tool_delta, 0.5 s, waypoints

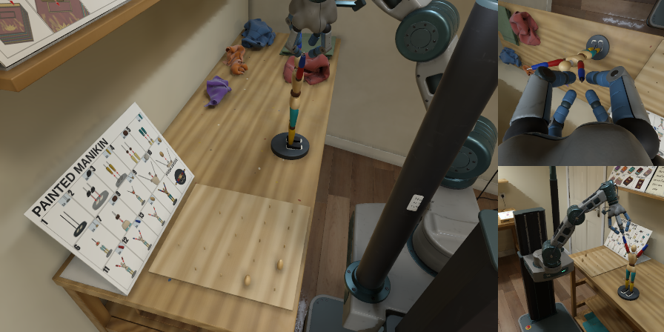R 145 340 819, 1 90 44, -75 30 -59, 32, tips 0 -25 157, 25 0 157, 0 25 158, -26 0 158. Base. Camera 758, 0 68 73, 100 0 0

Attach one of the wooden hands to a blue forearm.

R519520477493509501499t500499500i500500500m500500500r499500500 B500500500
